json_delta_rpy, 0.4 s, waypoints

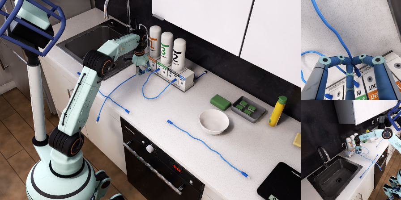R 535 240 963, 7 2 -100, 86 50 7, 0, tips 0 -7 133, 9 6 134, -7 0 132. Base. Camera -201 -886 2080, 41 58 -71, 81 -58 0

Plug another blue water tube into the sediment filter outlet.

{"arm": {"thumb": {"thumb_x": 0.0, "thumb_y": 9.9, "thumb_z": -7.9}, "index": {"index_x": -15.4, "index_y": -9.6, "index_z": -12.8}, "middle": {"middle_x": 13.5, "middle_y": -4.1, "middle_z": -11.2}}, "base": {"forward": 0.1, "left": 0.0, "turn_left": 0.0}}
